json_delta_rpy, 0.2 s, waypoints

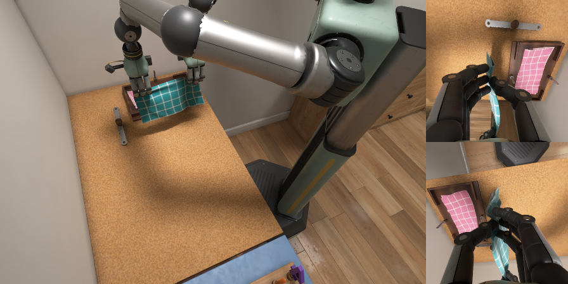R 490 57 238, 0 -1 -100, -65 76 -1, 0, tips 0 -6 142, 23 0 144, 0 11 146, -23 -1 144. L 644 189 239, 0 -1 -100, 65 -76 0, 0, tips 0 -6 141, 23 -23 146, 0 -22 147, -23 -18 145. Base. Camera 199 782 903, 14 -57 -81, -94 -34 7

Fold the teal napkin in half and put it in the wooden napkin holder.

{"right": {"position": {"x": 1.9, "y": -0.3, "z": -0.8}, "rotation": {"roll": 0.1, "pitch": 0.2, "yaw": 0.0}, "thumb": {"thumb_x": 0.0, "thumb_y": 4.0, "thumb_z": -2.0}, "index": {"index_x": 0.0, "index_y": 0.5, "index_z": -0.1}, "middle": {"middle_x": 0.0, "middle_y": -5.0, "middle_z": -1.9}, "ring": {"ring_x": 0.0, "ring_y": -0.4, "ring_z": -0.2}}, "left": {"position": {"x": 2.1, "y": -0.2, "z": -1.0}, "rotation": {"roll": 0.1, "pitch": 0.1, "yaw": 0.0}, "thumb": {"thumb_x": 0.0, "thumb_y": -2.0, "thumb_z": -1.0}, "index": {"index_x": 0.0, "index_y": -0.7, "index_z": 0.1}, "middle": {"middle_x": 0.0, "middle_y": 5.7, "middle_z": -0.9}, "ring": {"ring_x": 0.0, "ring_y": -0.2, "ring_z": 0.0}}, "base": {"forward": 36.4, "left": 0.3, "turn_left": -3.7}}
